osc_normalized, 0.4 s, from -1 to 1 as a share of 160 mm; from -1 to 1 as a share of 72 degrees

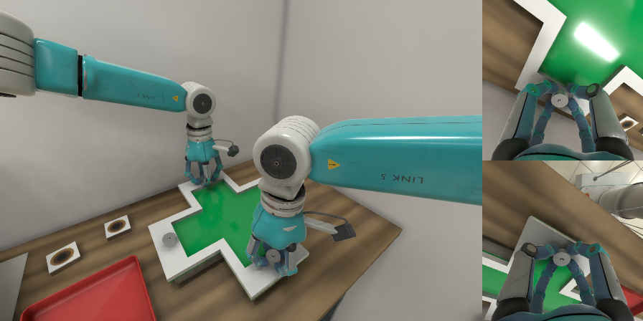R 378 58 67, -1 0 -100, -68 73 0, 22, tips 0 -17 121, 17 0 121, 0 18 121, -19 0 122. L 533 286 67, 0 0 -100, -72 -69 0, 28, tips 0 17 123, 18 0 123, 0 -24 124, -18 0 123. Base. Head 22 31. Camera 160 33 395, 79 31 -52, 37 -93 0

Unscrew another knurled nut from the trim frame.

[0.000, 0.000, 0.000, 0.000, 0.000, 0.000, 0.93, 0.000, 0.005, -0.003, 0.000, 0.000, 0.001, 0.000, -0.011, 0.000, 0.008, 0.000, -0.002, 0.000, 0.000, 0.000, 0.000, 0.000, 0.000, 0.93, 0.000, -0.069, -0.035, -0.111, 0.000, -0.061, 0.000, 0.134, -0.066, 0.114, 0.000, -0.060, 0.000, 0.000, 0.000, 0.000, 0.000]
